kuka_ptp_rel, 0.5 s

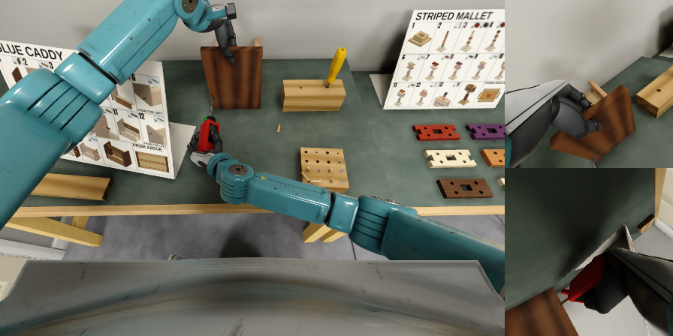R joints 37 3 -76 84 -28 -41 -40, 498 122 859, 99 1 -12, -6 90 -42, 31, tips -2 26 121, 27 68 125, 7 76 127. L joints 73 12 -54 62 46 -66 38, 665 57 989, -4 -26 -97, -99 10 1, 11, tips 16 -30 125, 21 -56 124, 4 -55 123. Torso joints 328. Base. Head 0 62. Camera 123 0 1364, 47 0 -88, 0 -100 0

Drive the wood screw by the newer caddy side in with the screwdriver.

R: PTP_REL {A1 0.72, A2 -0.06, A3 0.21, A4 -0.62, A5 0.80, A6 0.49, A7 -0.19}
R: GRIP(17.0)
R: SET_thumb({thumb_x 2.4, thumb_y 0.5, thumb_z -0.1})
R: SET_index({index_x -0.3, index_y -0.9, index_z -0.1})
R: SET_middle({middle_x -0.2, middle_y -0.9, middle_z -1.2})
L: PTP_REL {A1 0.03, A2 -0.09, A3 0.02, A4 -0.27, A5 0.06, A6 0.09, A7 -0.17}
L: GRIP(0.3)
